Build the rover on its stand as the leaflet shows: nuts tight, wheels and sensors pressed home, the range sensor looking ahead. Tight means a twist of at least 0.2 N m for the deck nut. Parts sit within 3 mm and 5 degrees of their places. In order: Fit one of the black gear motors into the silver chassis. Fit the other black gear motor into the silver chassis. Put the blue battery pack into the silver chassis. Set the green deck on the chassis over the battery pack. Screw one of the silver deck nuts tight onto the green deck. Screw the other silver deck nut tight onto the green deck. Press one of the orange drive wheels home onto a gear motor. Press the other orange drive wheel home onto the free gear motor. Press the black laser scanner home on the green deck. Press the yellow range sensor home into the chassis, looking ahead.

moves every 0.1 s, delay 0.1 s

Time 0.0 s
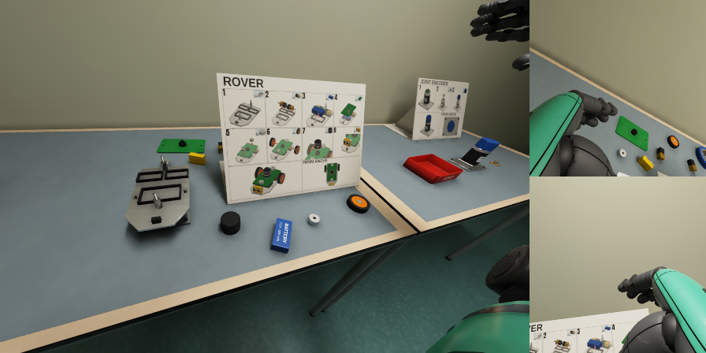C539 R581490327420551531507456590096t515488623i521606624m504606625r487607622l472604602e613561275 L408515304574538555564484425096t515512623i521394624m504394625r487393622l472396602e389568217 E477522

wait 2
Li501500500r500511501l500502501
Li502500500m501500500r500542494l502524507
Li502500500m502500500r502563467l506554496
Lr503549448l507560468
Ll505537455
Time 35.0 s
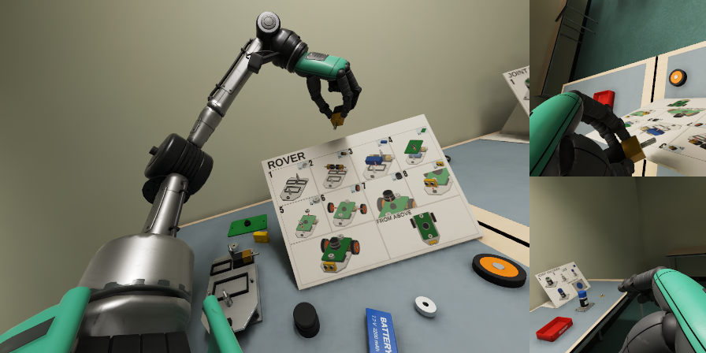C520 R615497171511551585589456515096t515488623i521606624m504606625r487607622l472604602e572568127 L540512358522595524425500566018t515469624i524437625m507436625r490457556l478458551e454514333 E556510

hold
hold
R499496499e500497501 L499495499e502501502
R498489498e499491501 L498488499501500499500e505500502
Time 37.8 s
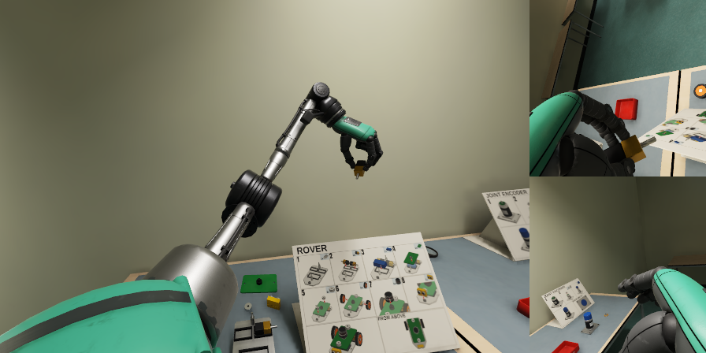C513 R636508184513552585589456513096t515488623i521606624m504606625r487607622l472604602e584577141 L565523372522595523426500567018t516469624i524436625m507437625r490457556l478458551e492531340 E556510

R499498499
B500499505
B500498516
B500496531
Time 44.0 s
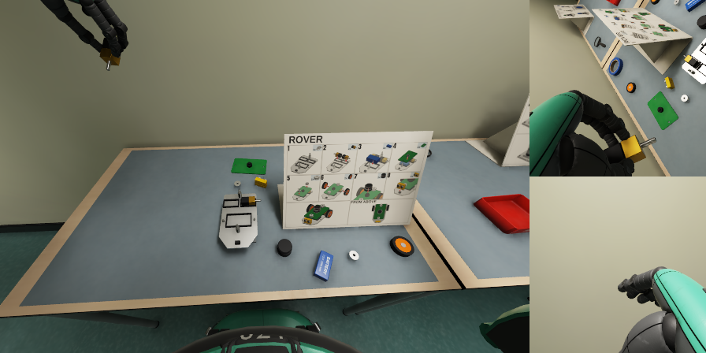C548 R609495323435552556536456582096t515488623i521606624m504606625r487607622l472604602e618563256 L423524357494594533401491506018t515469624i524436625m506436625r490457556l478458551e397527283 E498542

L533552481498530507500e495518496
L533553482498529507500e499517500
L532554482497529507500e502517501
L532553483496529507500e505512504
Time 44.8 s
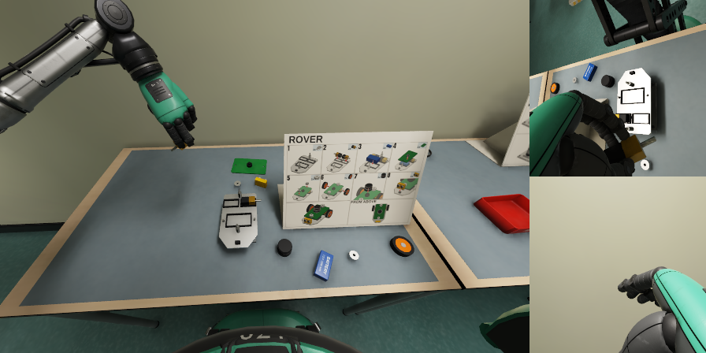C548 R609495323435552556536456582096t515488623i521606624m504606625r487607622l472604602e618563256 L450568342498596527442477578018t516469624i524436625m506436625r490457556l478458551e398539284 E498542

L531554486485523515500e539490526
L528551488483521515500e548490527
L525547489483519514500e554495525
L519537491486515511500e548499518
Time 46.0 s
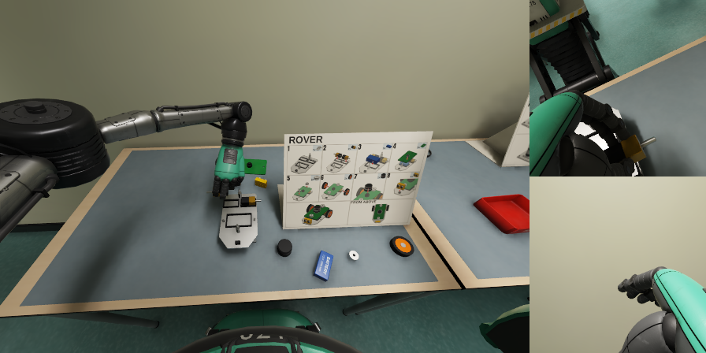C547 R609495323435552556536456582096t515488623i521606624m504606625r487607622l472604602e618563256 L468604332473596498493500600018t515469624i524436625m506436625r490457556l478458551e430538299 E498542

L514522499500502499500
L508520499
L503515500
L500508500
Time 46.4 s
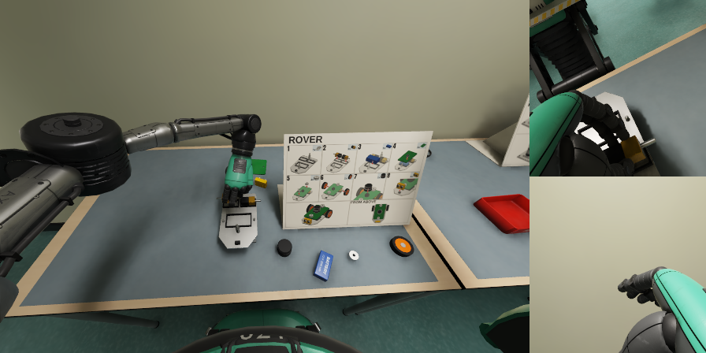C547 R609495323435552556536456582096t515488623i521606624m504606625r487607622l472604602e618563256 L473612332474596498496501600018t515469624i524437625m506436625r490457556l478458551e435543300 E498542

hold
hold
hold
L500501500500499500500
L500503500499498501500
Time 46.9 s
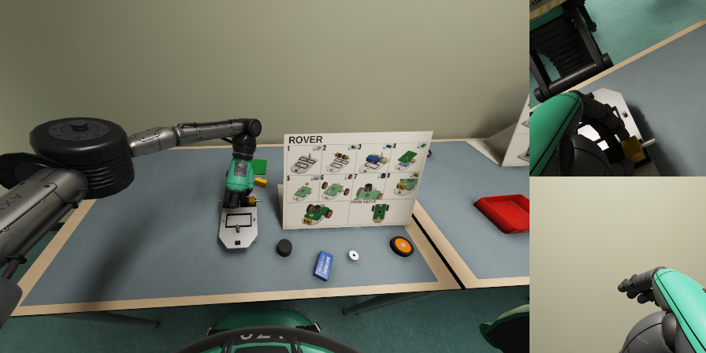C547 R609495323435552556536456582096t515488623i521606624m504606625r487607622l472604602e618563256 L473614332474596498496500600018t515469624i524437625m506436625r490457556l478458551e436544300 E498542

L500506500
L500506500
hold
hold
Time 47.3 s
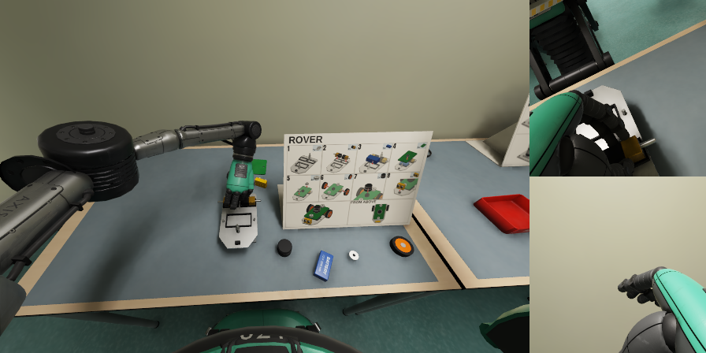C547 R609495323435552556536456582096t515488623i521606624m504606625r487607622l472604602e618563256 L473616332473596497494501600018t515469624i524437625m506436625r490457556l478458551e437545299 E498542

L500500500
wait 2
Rr500499500
Ri501500500m501500500r500480501l501492504
Ri502500500m502500500r501448487l503463506
Ri502500500r502438457l507439486
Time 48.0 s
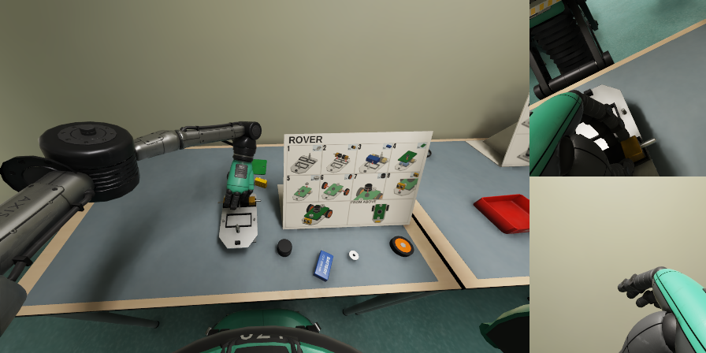C547 R609495323435552556536456582096t515488623i522605624m505606625r487592623l473598605e618563256 L473616332473596497494501600018t515469624i524437625m506436625r490457556l478458551e437546300 E498542

Rr502460448l506448460
Rr502488463l504475456 Lt502490497
Rr501499488l500497472
Rr500500498l500500492
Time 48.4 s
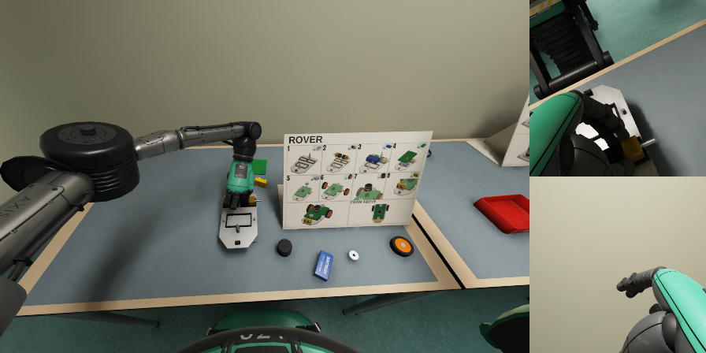C547 R609495323435552556536456582096t515488623i523606624m506606625r490540570l479538566e618563256 L473616332473596497494501600018t515469624i524437625m506436625r490457556l478458551e437546300 E498542

R499501500t500502501i500494501m500497500r500500497l500501496 Lt501492498i499504499m500504499
R496507498502497496500t500505501i500493501m500495500 Lt500497500i500501500m500501500
R491516495505494491500t500504501m500495500 L500500500500500499500t500501500i500499500m500499500
R484528492509490486500t500505501m500495500 L500500500500500500500t500501500i500499500m500498500
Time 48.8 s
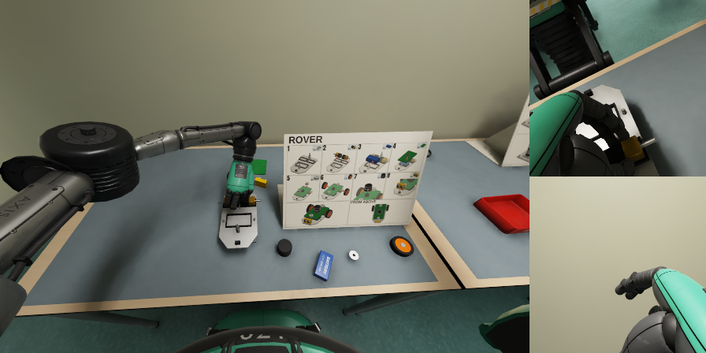C547 R608497322436553555532453582095t515491624i523599625m506603625r490540567l478539560e617564256 L473616332473596497494501600019t515470624i524436625m506436625r490457556l478458551e437546300 E498542

R479536489511486482500t500507501i500497500m500498500r500500499 L500499500500500502500t500501500i500498500m500498500
R476542487512482479500t500503500i501500500m500498500 L500492500t500502500i500498500m500497500
R475544486512481478500 L500483500501500499500t500505500i500495500m500494500r500501502l500501501e493487501
R474545486512480478500 L500473501504498496500t500505500i500495500r500503503
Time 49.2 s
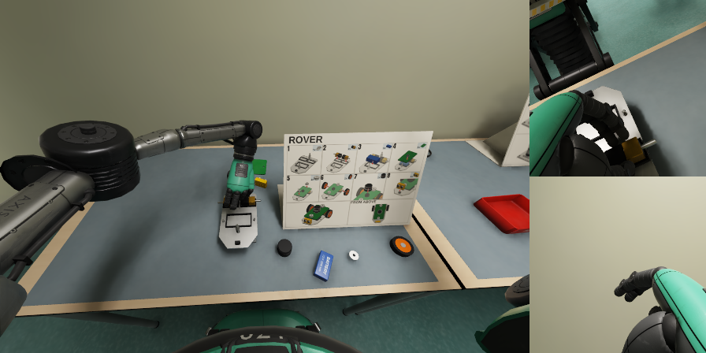C547 R600512318440561552501436577087t515497625i524598625m506599625r490540566l478539560e608577257 L473615332472596497494501600024t515472624i524434625m506433625r490458556l478458551e438545300 E498542

R473545486512479478500 L499468502507495493500t500504500r500501506l500501504
R473546486512478479500e483522483 L498466504512491487500r500501504
R474546486511477479500e491518471 L498467507516488483500l501501506
R474546486510476480500e496514468 L499465510518484481500t500501500r500499504l501501504
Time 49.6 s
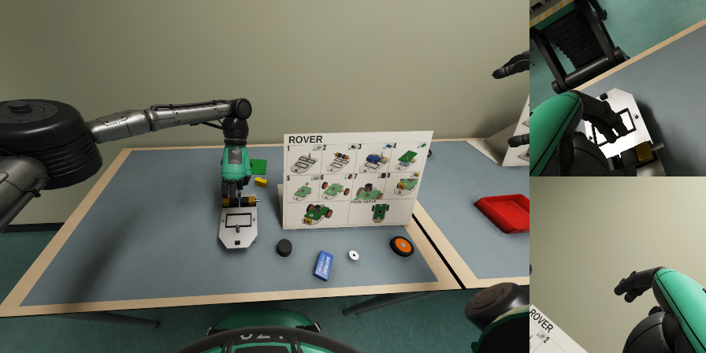C548 R589532312446570546460430559088t515496624i524598625m506599625r490540566l478539560e599589254 L473602334485598508485489598033t515477624i524429625m506429625r490460561l478460555e426537298 E498542

R474545486510475480500e500509465 L500462512516481480500r500499504l500500502
R474546486509475481500e504504463 L501458515511477482500l500500502
R474546487509475481500e507499464 L502452519507474484500r500500502
R474546487508474482500e512494465 L503450520503471487500r500501501
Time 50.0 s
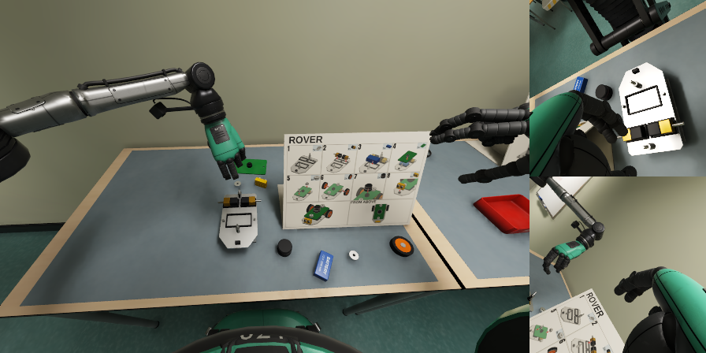C547 R579551306452579539426440530088t515496624i524598625m506599625r490540566l478539560e598593240 L474586340504596527453478586034t515477624i524429625m506429625r490459565l478461559e408531291 E498542

R474546487508474483500e514490469 L503448521501471489500
R474546487507473484500e516486474 L503450520499472490500l501500500
R474546487507473484500e514487483 L503454519499474490500
R474545487506472484500e517483488 L503463515500479492500
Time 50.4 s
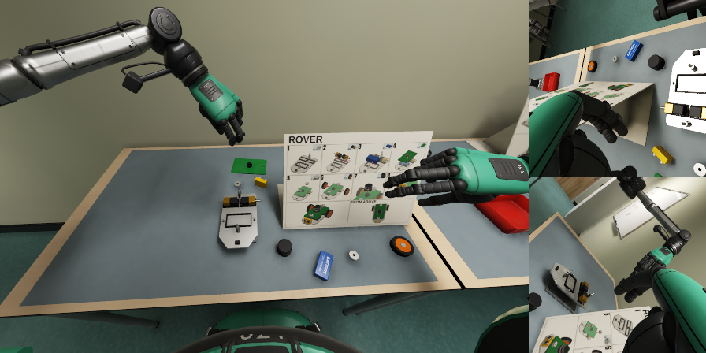C547 R568571301459586531409459492088t515496624i524598625m506599625r490540566l478539560e603590227 L476565349507595531420487559034t515477624i524429625m506429625r490460566l479461559e403526288 E498542

R474546487505472485500e516484495 L501475510500485494500
R474545487505472486500e519479501 L500486505
R474545487505472487500e520478508 L500496502500498499500
R474545487504471488500e518480517
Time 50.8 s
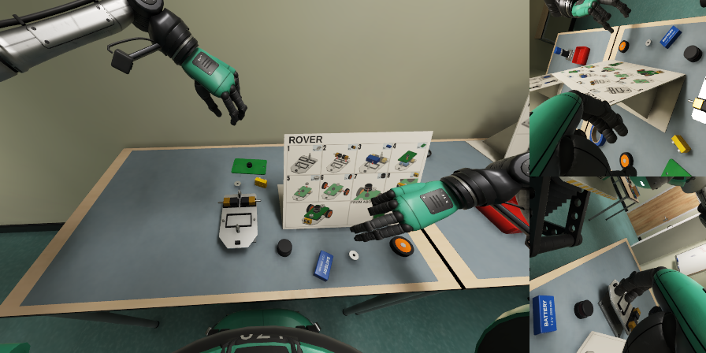C547 R558590295467592523414481453088t515496624i524598625m506599625r490540566l478539560e610583224 L476556353508594532410493543034t515477624i524429625m506429625r490460566l479461559e402522286 E498542

R474545487503471488500e510489525
R474543488503471489500
R476540489502473490500
R481532491501479493500
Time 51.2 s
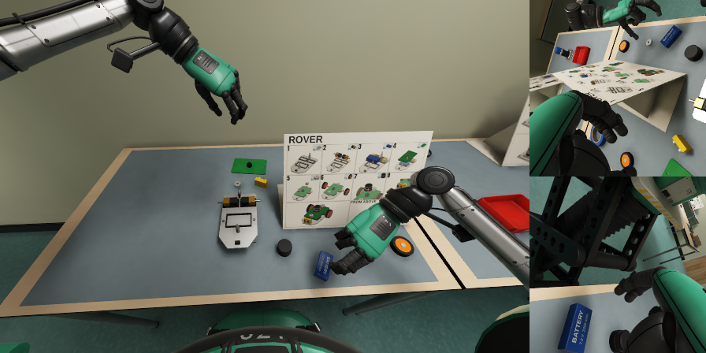C548 R548609289475596515439496421088t515496624i524598625m506599625r490540566l478539560e614578233 L476556353508594532410493543034t515477624i524429625m506429625r490460566l479461559e402522286 E498542

R486522493501485495500e493506517
R493511496501492498500e497501510
hold
hold
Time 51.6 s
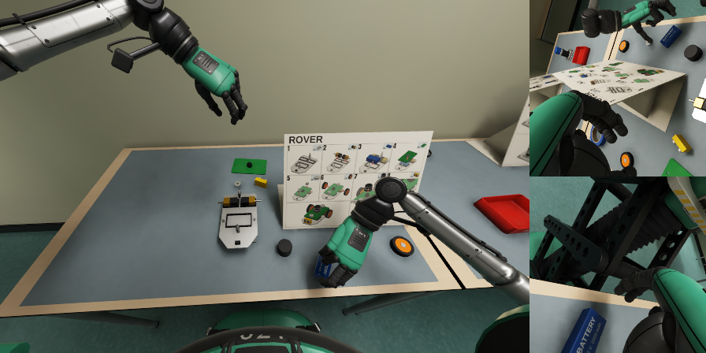C547 R543618287479597511454500411088t515496624i524598625m506599625r490540566l478539560e612580241 L476556353508594532410493544034t515477624i524429625m506429625r490460566l479461559e402522286 E498542

R500499500500500500500
hold
hold
R500509502t500502500i500497500m501497500
R501518504500499500500t500505501m500498500
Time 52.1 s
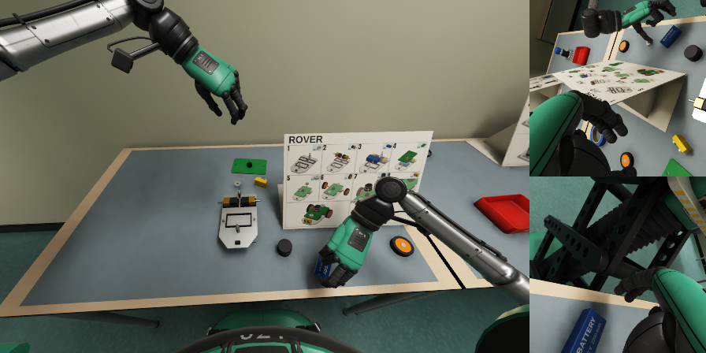C547 R543617287479597511454500411088t515496624i524598625m506599625r490540566l478539560e612580241 L476556353508594532410493544034t515477624i524429625m506429625r490460566l479461559e402522286 E498542

R500523505t500501500m500498500
R499523504
R498520502500500500500
R498515501
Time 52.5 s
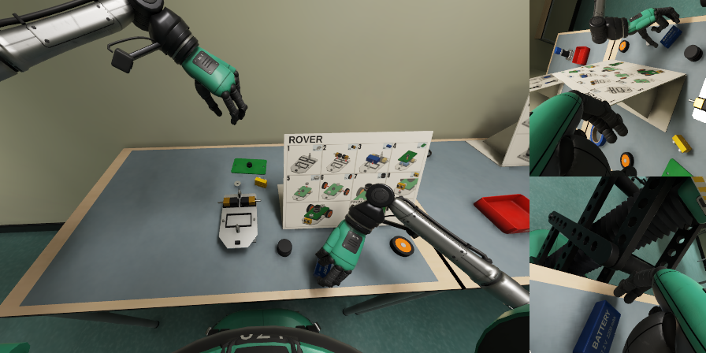C548 R543626289479597511455500411083t515498625i524595625m506596625r490540566l478539560e610582241 L476556353508594532410493544034t515477624i524429625m506429625r490460566l479461559e402522286 E498542

R498508500
hold
hold
hold
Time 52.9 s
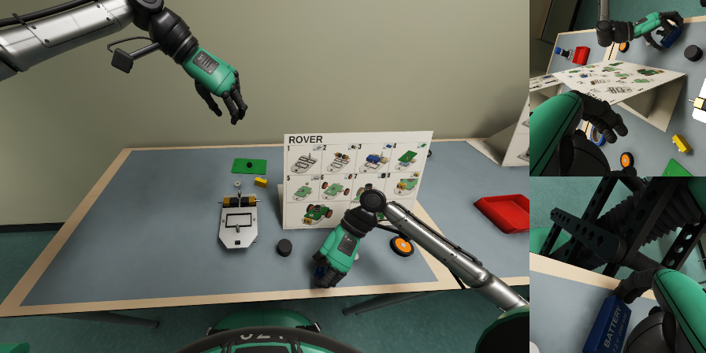C547 R542630289479597511455500411084t515497624i524595625m506596625r490540566l478539560e609583241 L476556353508594532410493544034t515477624i524429625m506429625r490460566l479461559e402522286 E498542

Rt500506500i500494500m500494500
Rt500512500i500489500m500489500
Rt500512500i500488500m500488500
Rt500503500i500499500m500499500
Rt500507500i499498500m500499499r500501498l501500498
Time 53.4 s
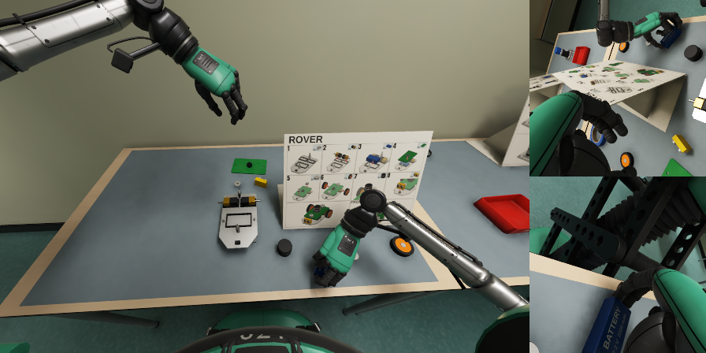C547 R543630289479597511455500411067t515505624i524587625m506587625r490540566l478539560e609583241 L476556353508594532410493544034t515477624i524429625m506429625r490460566l479461559e402522286 E498542

Rt500513500i499496500m500497499r500500497
Rt500512500m500495500r500500497l501500497
Rt500512500i500492500m500493500r500500497
R500495500r500500497l501500498
R500486500r500500497l500500498
R498476502500501500500t501512500i499493500r500500497l500500498
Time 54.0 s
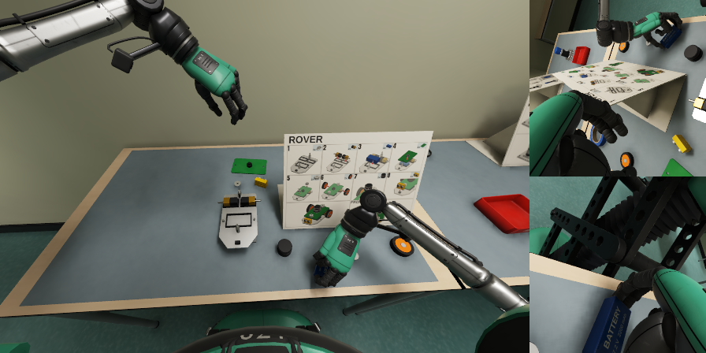C547 R543630289479597511455500411066t515506624i524587625m506587625r490540561l479539556e609583241 L476556353508594532410493544034t515477624i524429625m506429625r490460566l479461559e402522286 E498542

R493469503501504499500
R482465507502509498500r500501498l500501498
R467463512504516498500
R455465518504522499500
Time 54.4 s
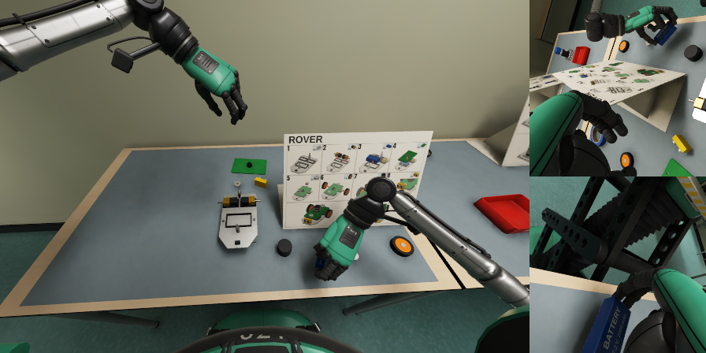C547 R539618290481597514450502414066t515506625i524587625m506587625r491540559l479540553e609583244 L476556353508594532410493544034t515477624i524429625m506429625r490460566l479461559e402522286 E498542

R449470521503525501500r499501499l500501499
R446475523500526503500e464520525
R444480524498526506500e460520522
R443484524497527508500r500501499l500501499e459518520
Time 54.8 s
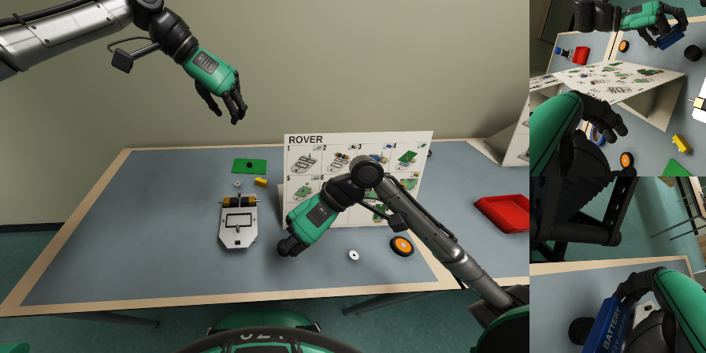C547 R520606299487597523424505435066t515506625i524587625m506587625r490541557l478541552e597589255 L476556353508594532410493544034t515477624i524429625m506429625r490460566l479461559e402522286 E498542

R442489524496527507500e458515519
R443494524496527504500e456511519
R444499523498526500500e455507518
R452504519500523497500
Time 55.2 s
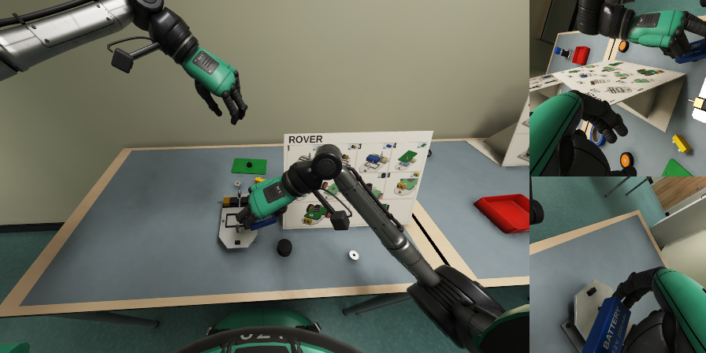C548 R496601309488597522405496468066t515506625i524587625m506587625r490542556l478542551e579595264 L476556353508594532410493544034t515477624i524429625m506429625r490460566l479461559e402522286 E498542

R464505514501518496500
R478504509501511498500
R491502504501505499500
hold
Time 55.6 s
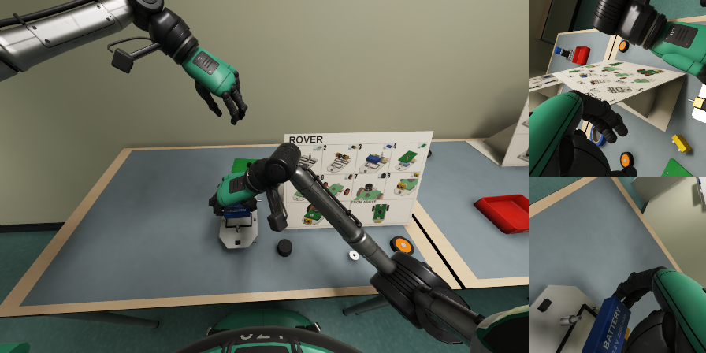C547 R481603315498597523400500494066t515506625i524587625m506587625r490542556l478542551e566596269 L476556353508594532410493544034t515477624i524429625m506429625r490460566l479461559e403522286 E498542

hold
R500500500
R501506501
R502518502501500500500
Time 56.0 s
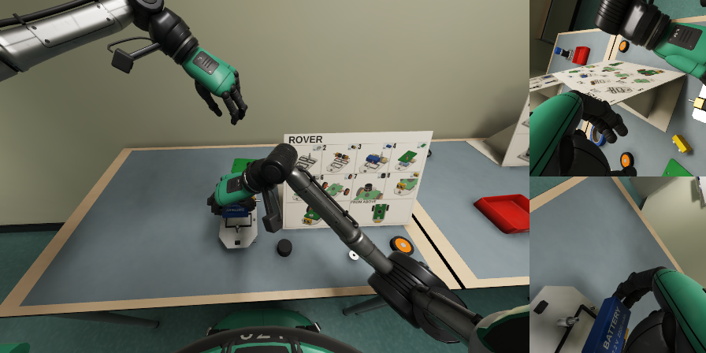C547 R481603316499597524400500495066t515506625i524587625m506587625r490542556l478542551e566596269 L476556353508594532410493544034t515477624i524429625m506429625r490460566l479461559e402522286 E498542

R503526502
R503526501
R501518500
R500509500
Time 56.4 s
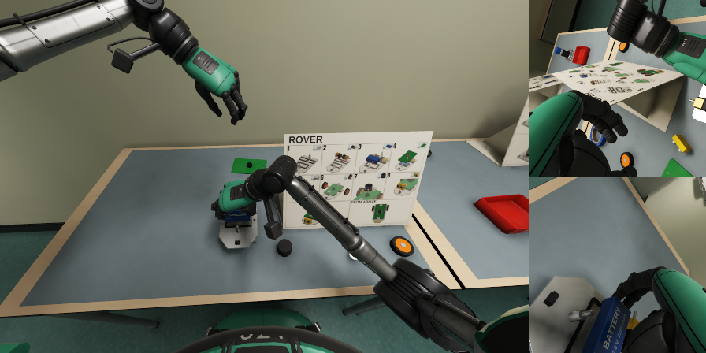C547 R482611317499597525400500495066t515506625i524587625m506587625r490542556l478542551e568598266 L476556353508594532410493544034t515477624i524429625m506429625r490460566l479461559e402522286 E498542

R500502500
hold
hold
R500501500500499501500
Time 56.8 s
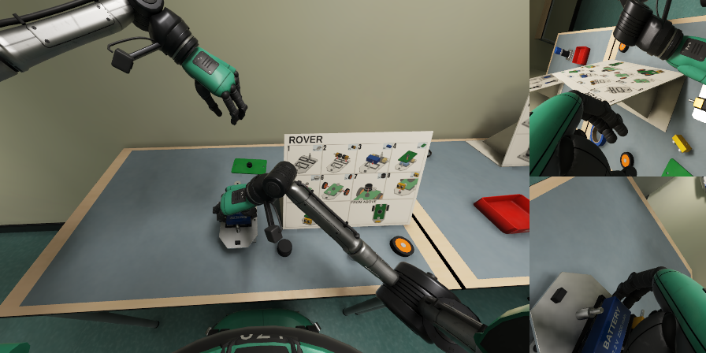C547 R482614317499597525400500495066t515506625i524587625m506587625r490542556l478542551e569598265 L476556353508594532410493544034t515477624i524429625m506429625r490460566l479461559e402522286 E498542

R500504501499499501500
R500506501
R499506500
R500505499
